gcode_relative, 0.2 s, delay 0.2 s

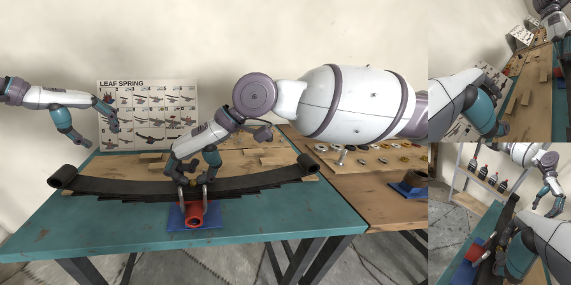R 576 26 99, 1 7 -100, 2 100 7, 5, tips 24 40 133, 26 77 135, 8 54 92. L 719 298 169, 17 -20 -97, -63 73 -26, 57, tips 21 -19 153, 30 -97 155, 6 -96 155. Base. Head -4 31. Camera 269 -6 399, 85 -6 -52, -7 -100 0

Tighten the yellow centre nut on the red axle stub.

T1 G91 G1 X0.0 Y0.0 Z0.8 A0.4 B-0.3 C6.4 S5.4
T2 G91 G1 X0.0 Y0.0 Z0.0 A0.0 B0.0 C0.0 S56.7
